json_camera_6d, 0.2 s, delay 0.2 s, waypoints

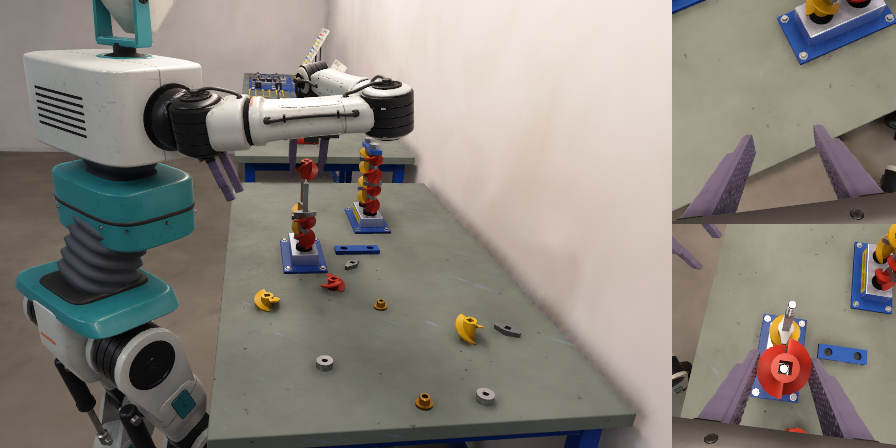R -72 -128 1360, -10 69 72, 99 -1 15, 55. L -286 -89 1578, 38 88 28, -14 36 -92, 67. Base. Camera 629, 5 -93 -37
{"right": {"position": [-0.072, -0.128, 1.360], "rotation": [-0.104, -0.727, 0.678, 0.989, -0.005, 0.146], "gripper": 0.055}, "left": {"position": [-0.286, -0.089, 1.578], "rotation": [0.915, -0.308, -0.262, -0.144, 0.357, -0.923], "gripper": 0.067}, "base": [0.000, 0.000, 0.000]}

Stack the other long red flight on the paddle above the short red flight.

{"right": {"position": [-0.074, -0.083, 1.378], "rotation": [-0.102, -0.729, 0.677, 0.989, -0.003, 0.146], "gripper": 0.043}, "left": {"position": [-0.285, -0.090, 1.578], "rotation": [0.915, -0.310, -0.260, -0.141, 0.358, -0.923], "gripper": 0.067}, "base": [0.000, 0.000, 0.000]}
